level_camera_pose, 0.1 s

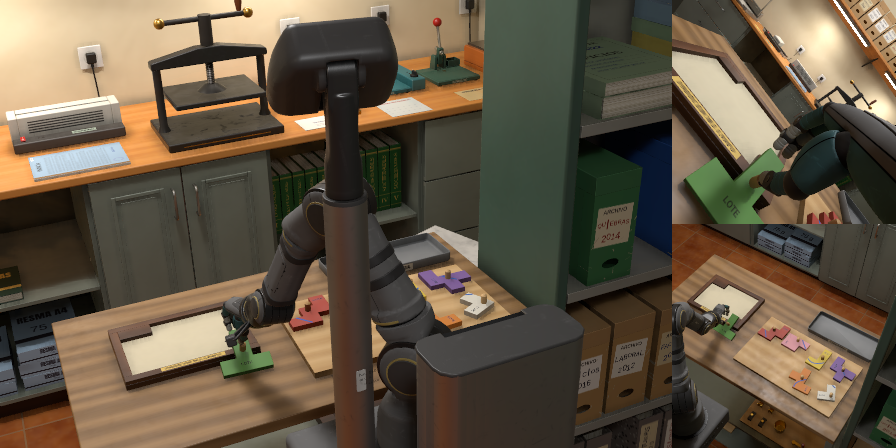R -237 917 1424, -14 94 32, -52 -34 78, 26, tips 13 20 104, 18 59 105, 3 59 105. Base. Camera 1851, -2 44 90, 100 5 0
R441729606486594532448466578026t500500500i500500500m500500500 B500500500

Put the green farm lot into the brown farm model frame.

R444731606483592535449462577042t500492500i500508500m500508500
